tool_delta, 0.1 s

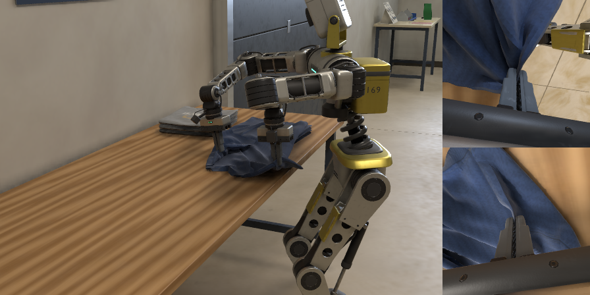R -10 610 2018, 17 98 -8, -77 19 61, 2. L 184 595 1812, 9 99 -4, 90 -10 -42, 3. Base. Camera 1457, 0 29 96, 100 1 0

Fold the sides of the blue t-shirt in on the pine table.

R509504486493502503498 L499500501500500499502 B500500500
